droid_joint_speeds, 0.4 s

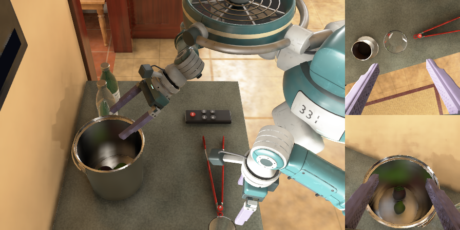R joints 13 70 -6 133 -149 85 62, 402 -368 258, 74 -33 -58, -41 -91 0, 80. L joints 90 5 -72 77 -91 102 17, 350 -18 248, -2 -10 -99, -82 -57 7, 80. Torso joints 681. Camera 703 122 946, -46 -46 -76, -71 71 0

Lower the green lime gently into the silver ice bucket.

done
